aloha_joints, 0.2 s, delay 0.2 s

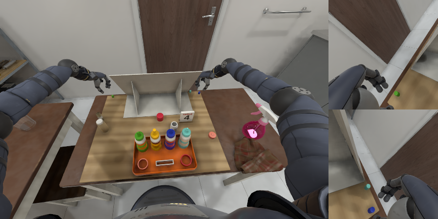R joints 77 37 -86 47 104 -48 -33, 720 -305 73, 0 0 -100, 83 56 0, 33, tips 15 23 124, 24 71 125, 6 71 125, -10 40 66, -21 39 60. L joints 77 42 -80 60 88 -50 -10, 711 300 112, 0 0 -100, -90 43 0, 34, tips 15 -22 125, 23 -71 125, 6 -71 125, -10 -40 66, -22 -39 60. Torso joints 631. Base. Camera 126 -7 587, 63 -6 -77, -9 -100 0
[1.351, 0.736, -1.401, 1.048, 1.530, -0.868, -0.181, 0.35, 0.015, -0.022, 0.125, 0.023, -0.071, 0.125, 0.006, -0.071, 0.125, -0.010, -0.040, 0.066, -0.022, -0.039, 0.060, 1.343, 0.652, -1.492, 0.826, 1.818, -0.831, -0.570, 0.35, 0.015, 0.023, 0.124, 0.024, 0.071, 0.125, 0.006, 0.071, 0.125, -0.010, 0.040, 0.066, -0.021, 0.039, 0.060, 0.631, 0.000, 0.000, 0.000]

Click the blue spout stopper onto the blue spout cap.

[1.351, 0.737, -1.401, 1.051, 1.529, -0.868, -0.180, 0.36, 0.015, -0.022, 0.125, 0.023, -0.072, 0.125, 0.006, -0.071, 0.125, -0.010, -0.040, 0.066, -0.021, -0.039, 0.060, 1.274, 0.611, -1.459, 0.747, 1.831, -0.794, -0.644, 0.35, 0.015, 0.023, 0.124, 0.024, 0.070, 0.126, 0.006, 0.071, 0.125, -0.010, 0.040, 0.066, -0.021, 0.039, 0.059, 0.631, 0.000, 0.000, 0.000]
